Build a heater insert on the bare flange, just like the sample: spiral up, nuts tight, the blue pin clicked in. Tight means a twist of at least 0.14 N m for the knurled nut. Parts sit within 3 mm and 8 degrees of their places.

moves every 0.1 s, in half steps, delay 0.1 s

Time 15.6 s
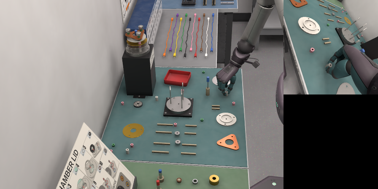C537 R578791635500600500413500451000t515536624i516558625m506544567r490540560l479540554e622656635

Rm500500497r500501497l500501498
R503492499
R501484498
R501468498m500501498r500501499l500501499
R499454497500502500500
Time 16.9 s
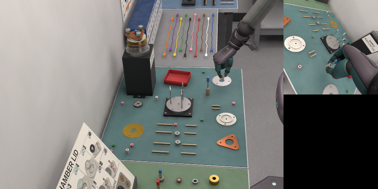C537 R570760631500600500404500471000t515536624i516558625m507545563r490542556l478542551e626635604

R391476477500536500500
R386482475500538500500
R382484472499538502500
R382486474501538503500
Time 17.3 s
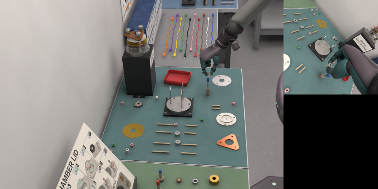C537 R551755627501600500400501493000t515536624i516558625m507545563r490542556l478542551e621635600

R384486475501536503500
R387488476502536501500
R397490478500530500500
R410496478500524500500
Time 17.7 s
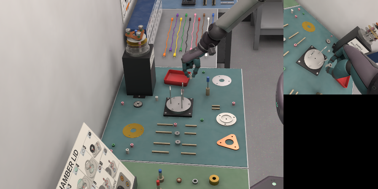C537 R530754623501600500401501515000t515536624i516558625m507545563r490542556l478542551e608637593

R425502483
R439508486501506503500
R452512491
R462512493t503513496r500501499
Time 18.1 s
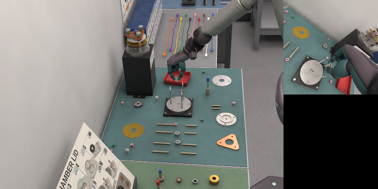C537 R516754619500600500403500523000t515536624i516558625m507545563r490542556l478542551e599640588

R474508495
R484504496
hold
hold
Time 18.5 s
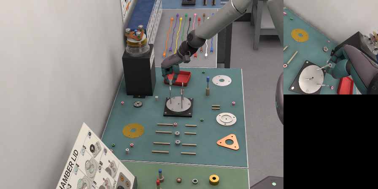C537 R511756618500600500403500523000t516536624i516558625m507545563r490543556l478542551e595642587

R502498501
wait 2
R501500503
R501506504
R501510504
R501512503
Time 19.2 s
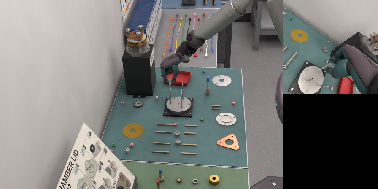C537 R511757619500600500403500523000t516536624i516558625m507545563r490543556l478542551e595643588

R502508501
R503506499
R502504501
R502504501
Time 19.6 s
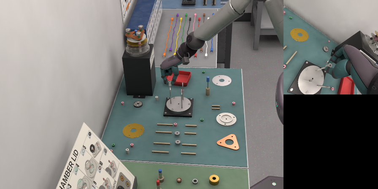C537 R511758619500600500403500523000t516536624i516558625m507545563r490543556l478542551e594643590

hold
R502502501
R502502501
R503504499
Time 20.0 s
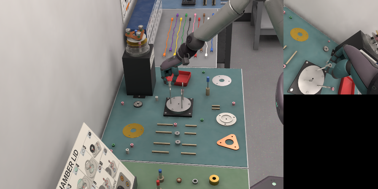C537 R511759619500600500403500523000t516536624i516558625m507545563r490543556l478542551e594644590

hold
R502504501
R502504501
R502508501
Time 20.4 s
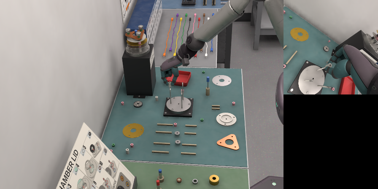C537 R511760619500600500403500523000t516536624i516558625m507545563r490543556l478542551e594644591

R502510501
R503512499
R502512501
R502510501
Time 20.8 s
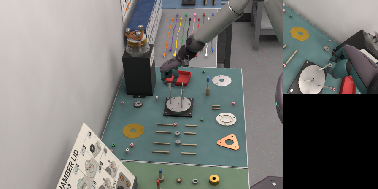C537 R511762619500600500403500523000t516536624i516558625m507545563r490543556l478542551e593645593

R502510501
R504510501
R503512499
R503512499
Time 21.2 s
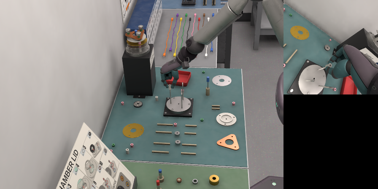C537 R511764619500600500403500523000t516536624i516558625m507545563r490543556l478542551e593646595

R502514501
R503512499
R502512501
R503510499
